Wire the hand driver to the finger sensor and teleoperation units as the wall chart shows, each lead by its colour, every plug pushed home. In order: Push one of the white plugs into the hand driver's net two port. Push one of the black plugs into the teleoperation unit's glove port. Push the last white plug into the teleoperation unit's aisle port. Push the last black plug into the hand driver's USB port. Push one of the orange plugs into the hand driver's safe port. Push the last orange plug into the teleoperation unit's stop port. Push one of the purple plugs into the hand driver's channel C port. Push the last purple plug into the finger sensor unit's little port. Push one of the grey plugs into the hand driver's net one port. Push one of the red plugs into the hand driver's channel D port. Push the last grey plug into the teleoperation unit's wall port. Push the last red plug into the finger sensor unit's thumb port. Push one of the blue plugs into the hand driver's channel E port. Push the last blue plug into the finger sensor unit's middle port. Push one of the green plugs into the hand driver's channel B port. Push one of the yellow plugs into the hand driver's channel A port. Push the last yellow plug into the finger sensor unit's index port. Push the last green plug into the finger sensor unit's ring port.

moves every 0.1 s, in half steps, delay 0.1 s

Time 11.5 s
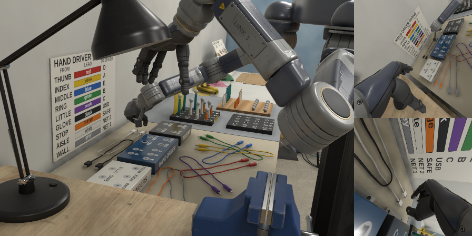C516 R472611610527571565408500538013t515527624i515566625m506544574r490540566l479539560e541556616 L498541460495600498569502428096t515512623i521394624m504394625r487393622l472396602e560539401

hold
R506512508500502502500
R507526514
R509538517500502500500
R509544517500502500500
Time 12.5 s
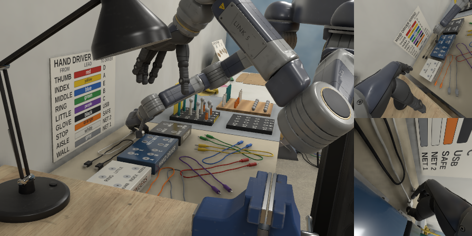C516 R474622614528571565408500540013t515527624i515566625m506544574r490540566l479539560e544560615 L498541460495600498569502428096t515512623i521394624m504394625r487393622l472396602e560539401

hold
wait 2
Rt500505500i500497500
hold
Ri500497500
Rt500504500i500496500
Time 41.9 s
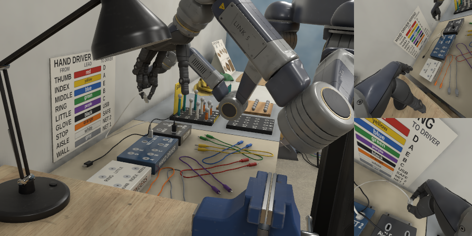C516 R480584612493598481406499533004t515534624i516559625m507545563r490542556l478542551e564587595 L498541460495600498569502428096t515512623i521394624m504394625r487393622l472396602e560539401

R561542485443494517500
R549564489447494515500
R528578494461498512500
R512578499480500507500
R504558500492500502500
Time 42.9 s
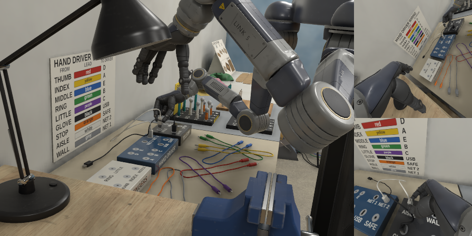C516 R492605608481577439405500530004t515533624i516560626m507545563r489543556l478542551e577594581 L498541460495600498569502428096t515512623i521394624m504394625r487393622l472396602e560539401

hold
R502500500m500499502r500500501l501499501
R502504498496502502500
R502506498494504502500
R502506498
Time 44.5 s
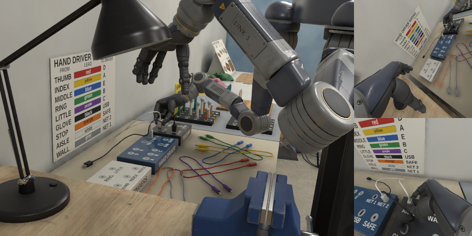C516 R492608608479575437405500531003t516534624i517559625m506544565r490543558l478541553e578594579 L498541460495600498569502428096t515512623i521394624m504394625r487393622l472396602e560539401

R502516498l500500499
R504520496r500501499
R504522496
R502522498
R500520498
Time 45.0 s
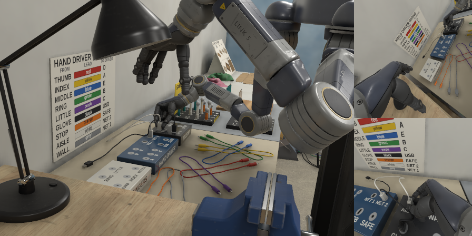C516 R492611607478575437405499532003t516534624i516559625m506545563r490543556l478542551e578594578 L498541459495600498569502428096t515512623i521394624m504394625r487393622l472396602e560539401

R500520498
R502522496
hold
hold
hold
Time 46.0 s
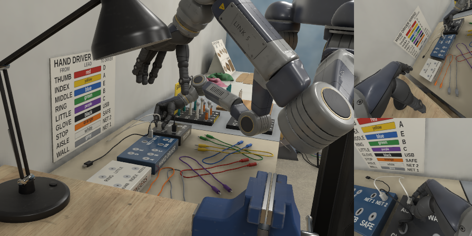C516 R492611608479575437405500531003t516534624i516558625m506545563r490543556l478542551e578594578 L498541460495600498569502428096t515512623i521394624m504394625r487393622l472396602e560539401

Rt502526489i505474488r500500499
Rt501518493i503482493m500500499l500500499
Rt500514495i502486495
Rt500514496
Rt500509497i502491497m500500502r500499502l501500501
Rt499501499i500500499m500499506r500499504l501498505
Rt499495500i499506500m500499507r500497507l501497507
Rt499494500i499507500m500499509r500498508l500499504
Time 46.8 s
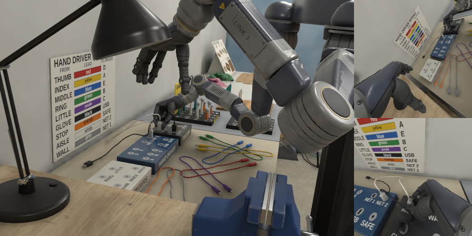C516 R492611607479575437405500531005t515532624i516560625m507544566r490542558l478540553e578594578 L498541460495600498569502428096t515512623i521394624m504394625r487393622l472396602e560539401

Rt500494500i500507500l500500502
R502500502t500497500i500503500m500499504l501500502
Rm500500502r500500502l501499503
R502496502t500501500i500499500r500500501
R505482512
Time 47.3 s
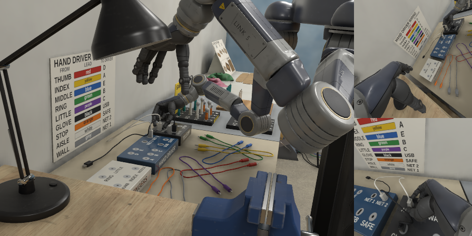C516 R492610608479575437405500531014t515527624i515567625m507543574r490540566l479539559e578594579 L498541460495600498569502428096t515512623i521394624m504394625r487393622l472396602e560539401

R511460523
R509424525
R499398512
R477408473502502500500e482490529
R454434433502504498500
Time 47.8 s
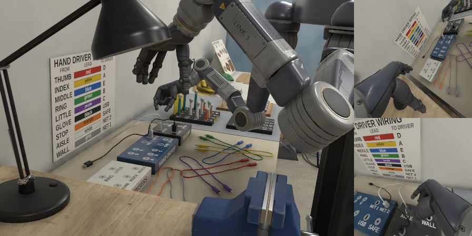C516 R491591609479575438405500532013t515528624i515566625m507544574r490540566l479539559e573592586 L498541460495600498569502428096t515512623i521394624m504394625r487393622l472396602e560539401

R439466409500504498500
R431488398500504500500
R429498398502506500500
R431500398502506500500
R431498398502506502500
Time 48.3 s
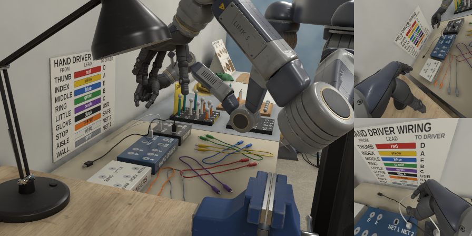C516 R474586585478577440407501536013t515528624i515566625m507544574r490540566l479539559e570592584 L498541460495600498569502428096t515512623i521394624m504394625r487393622l472396602e560539401

R431498398502506502500
R431500398502506500500
R429500398504506500500
R429500398504506500500
R433506402502506500500e438476493
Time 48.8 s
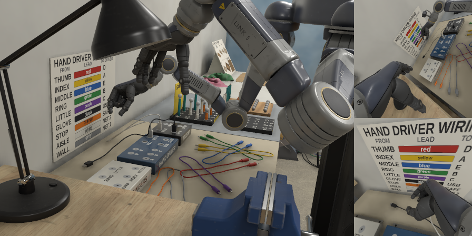C516 R452586553475578443409500541013t515528624i515566625m507544574r490540566l479539559e556588581 L498541460495600498569502428096t515512623i521394624m504394625r487393622l472396602e560539401

R441536415502506500500
R452568433
R470588456500504500500
R487594481
R496576496
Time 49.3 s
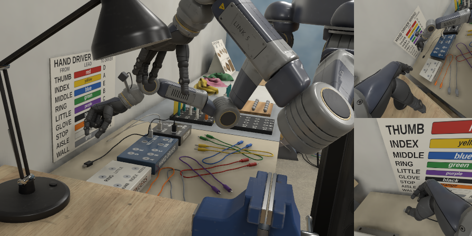C516 R441604537473579445410500544013t515528624i515566625m507544574r490540566l479539559e551587576 L498541459495600498569502428096t515512623i521394624m504394625r487393622l472396602e560539401

R500546500
R502522502
hold
hold
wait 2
R500514500
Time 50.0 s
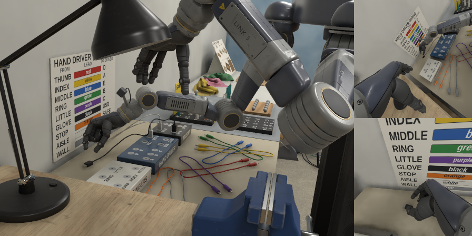C516 R441611537473579445410500544013t515528624i515566625m507544574r490540566l479539559e553588576 L498541460495600498569502428096t515512623i521394624m504394625r487393622l472396602e560539401

R498530498
R498542498
R500546496502500502500
R500536496
R500522496
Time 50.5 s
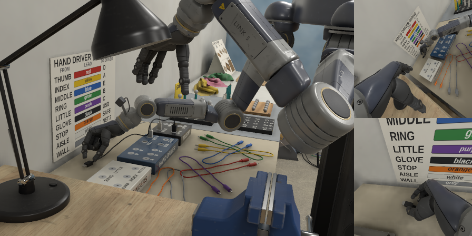C516 R440619536473579445410500544013t515528624i515566625m507544574r490540566l479539559e553588575 L498541460495600498569502428096t515512623i521394624m504394625r487393622l472396602e560539401

R500510500
hold
Rt499499500
hold
Rt499503500i500497500
Ri500496500
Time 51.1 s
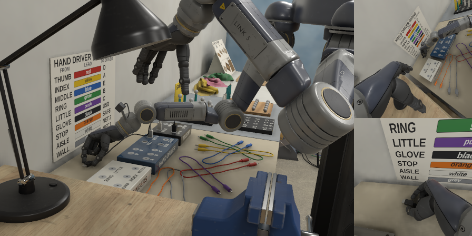C516 R439622535472579445410499544013t516527624i515566625m507544574r490540566l479539559e553588574 L498541460495600498569502428096t515512623i521394624m504394625r487393622l472396602e560539401

Rt499504500i500496500
Rt498504500i500495500
Rt498504500i500495500
Rt498504500i500495500
R504504500t498505500
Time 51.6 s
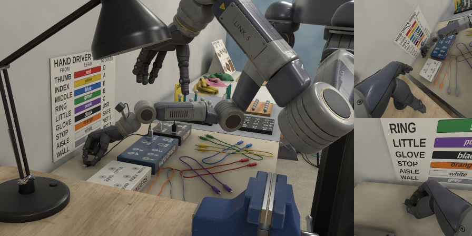C516 R439622535472579445410499544006t516531625i515560626m507544574r490540566l479539559e553588574 L498541459495600498569502428096t515512623i521394624m504394625r487393622l472396602e560539401

R504502500t499505498i501495498r500500499
R506486502t500510496i502490496m500500497r500500497l500501498
R508464504502500498500t500514495i503485494l501500497
R508422504512500493500t500509497i501490497m500500497r500500497l501500497e477486511
R512390503527498487500t500507498i501492498m500500497r500500497l501501498
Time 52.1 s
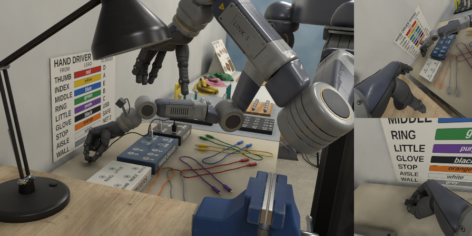C516 R441614536474582449410500544004t516533624i516559625m507544571r490540563l479539557e552587575 L498541460495600498569502428096t515512623i521394624m504394625r487393622l472396602e560539401

R514376503541494480500t501509497i501491497m500500497r500500497l501500498
R520378503551492475500t501511497i502489496m500500497r500500497l500500498
R539394514558494473500t502512497i502488496m500500497r500500497l500500498
R563422523560494473500t502514496i502487495m500500497l500500498
R580454532560492473500m500500497r500501497l500501498e466466506
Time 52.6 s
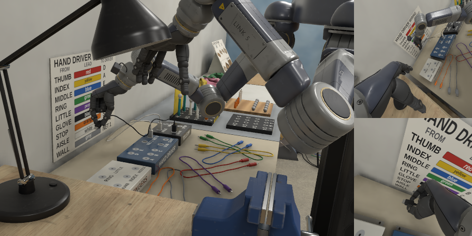C516 R448587540493599486408499540004t516533624i516559625m507544567r490540559l479540554e535576575 L498541459495600498569502428096t515512623i521394624m504394625r487393622l472396602e560539401

R590482539560492473500m500500497l500501498e483482511
R592496541559494475500m500500497e495494512
R588500537557494477500e517520481
R572502530545494480500m500501499r500501499l500501499e548550434
R559504523533496486500e558554423
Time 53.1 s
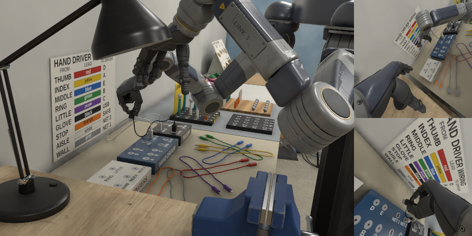C516 R473583552514590542406499533004t516533624i516558625m507544563r490541557l478541551e537578570 L498541460495600498569502428096t515512623i521394624m504394625r487393622l472396602e560539401

R553504523531498488500e553540441
R549504523529498488500r499502499e548530459
R557522527535496488500e562534473
R572554534547496485500e593544487
R565578530541496486500e592540503
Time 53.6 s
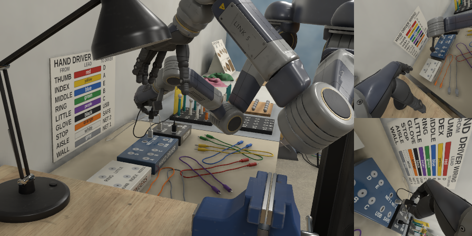C516 R489589561522569569405500530004t516533624i516558625m507545563r490543556l478542551e556589560 L498541459495600498569502428096t515512623i521394624m504394625r487393622l472396602e560539401

R535586516522496493500
R512576507t501511497i501490497
R502552502t501507498i501494498
R500528500t501506499i501495499
R502510500m499500501r500500501l500500501
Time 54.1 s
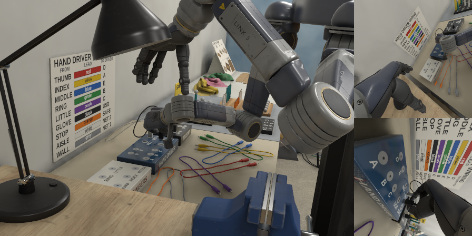C516 R494605563523561576404500529005t516533624i516559625m507545563r490543556l478542551e566593563 L498541459495600498569502428096t515512623i521394624m504394625r487393622l472396602e560539401

hold
Rt500505498m500499502r500499502
hold
hold
R502502502500504500500
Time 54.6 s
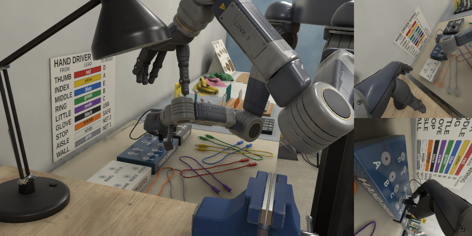C516 R494606563523561576404500529005t516532624i516559626m507544565r490542558l478542552e567593563 L498541459495600498569502428096t515512623i521394624m504394625r487393622l472396602e560539401

R502504502498506500500
R502506500
R502506502
R502508502t501506499l501499501
R502508502
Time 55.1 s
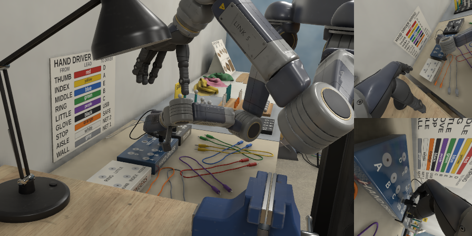C516 R494607563525562575405500531005t516532624i516559626m507544565r490542558l478541552e566593563 L498541459495600498569502428096t515512623i521394624m504394625r487393622l472396602e560539401

R502506500
R502506502i500493498
R502506502t502507498i501492497m500501499r500501499l500501500
Rt503509498i502490497l500501499
Rt502508498i501492497m500501498r500501498
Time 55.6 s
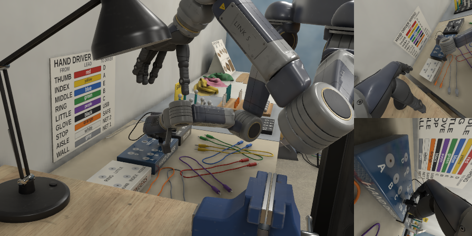C516 R494608563525562575405500531005t516533624i516559625m507545564r490543557l478541552e566593563 L498541459495600498569502428096t515512623i521394624m504394625r487393622l472396602e560540401

Rt502509497i501491497
Rt502510497i501489496l500500499
Rt503516495i503484494
Rt504525490i505475489m500500501l501500500
R502504504t504528488i505473487
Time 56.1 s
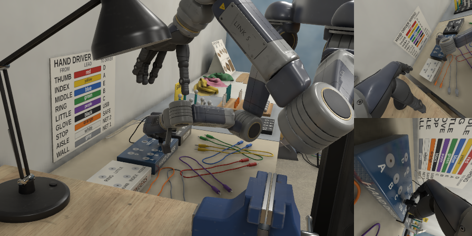C516 R494608563525562575405500531004t516533624i516559625m507545563r490543556l478542551e566593563 L498541459495600498569502428096t515512623i521394624m504394625r487393622l472396602e560539401

R502508504m499500500
R504512504
R504516504i505472487m500500499
R504518504
R508520504
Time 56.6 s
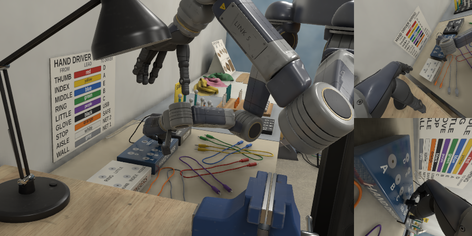C516 R494610562524562575405499531003t514535623i516559625m507545563r490543556l478542551e567593563 L498541459495600498569502428096t515512623i521394624m504394625r487393622l472396602e560539401

R508520506
R502518506t508526489
R502518506
R504518506t506526489
hold
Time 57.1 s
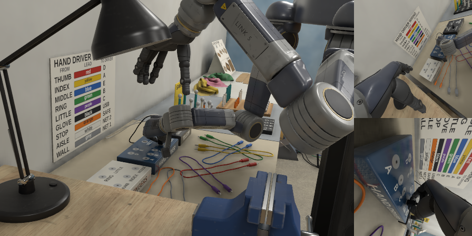C516 R494611562524562575405499531002t512535623i516559625m507545563r490543556l478542551e567593563 L498541459495600498569502428096t515512623i521394624m504394625r487393622l472396602e560539401

R504518506
hold
hold
R504508506
R504502504
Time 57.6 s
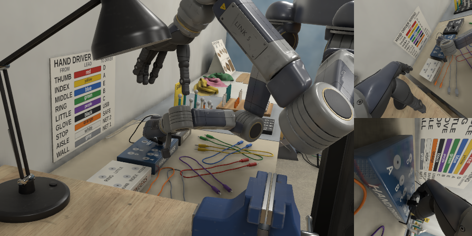C516 R494612562524562575405499531002t510535623i516559625m507545563r490543556l478542551e567593563 L498541459495600498569502428096t515512623i521394624m504394625r487393622l472396602e560539401

R502498504
R502496504
Rt506526489
hold
Rt503520493i504479491l500500499
Rt502511497i502487495m500500499r500501499
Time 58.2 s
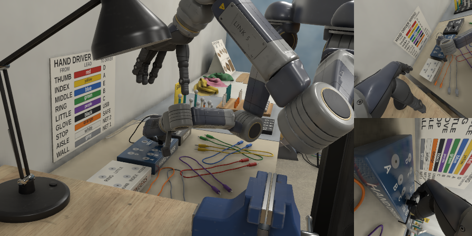C516 R494611563525562575405500531003t513535623i516559625m507545563r490543556l478542551e567593563 L498541459495600498569502428096t515512623i521394624m504394625r487393622l472396602e560539401

Rt502508498i501490497r500500499
Rt500503499i498496499m499500500r499500500l500500501
Rt500500499i499501500m500500501r500500501
Rt500499500i499502500
Rt500498500i500503500
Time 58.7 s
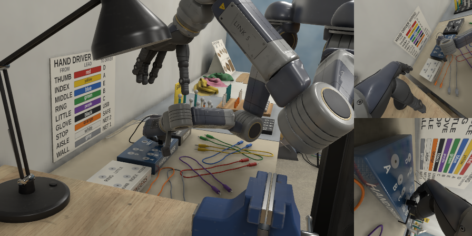C516 R494611563525562575405500531005t512533624i516560626m506545562r490543556l478542551e567593563 L498541459495600498569502428096t515512623i521394624m504394625r487393622l472396602e560539401

Rt500497500i500504500
Rt501495500i499505499m500498503r500498503l501498503
Rt502497501m500499503r500499503l500499503
Rm500499507r500498506l500499504
Rr500500504
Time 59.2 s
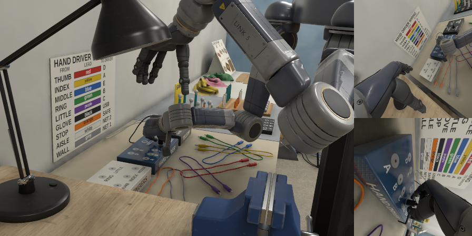C516 R494611563525562575405500531013t514528624i515566625m507544566r490542559l478540554e567593563 L498541459495600498569502428096t515512623i521394624m504394625r487393622l472396602e560539401

R502498498t501500500m500500503r500500503
R499486488m499500502r500500502l501500502
R493470476m499500502r500500502
R490442469
R492414470m500500502r500499502l500500502
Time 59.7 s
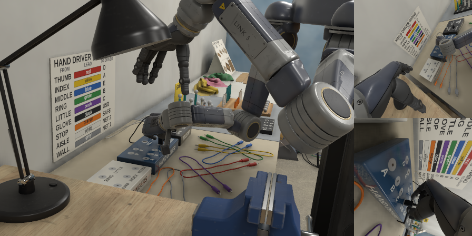C516 R493608560525562575405500531013t515528624i515567625m506543571r490541564l479540557e564593562 L498541460495600498569502428096t515512623i521394624m504394625r487393622l472396602e560539401

R501400488m500500502e464482470
R511402511m500500502e486490467
R530424536m500501502l500499501e509500480
R541450550e524510499
R536474546e528510506
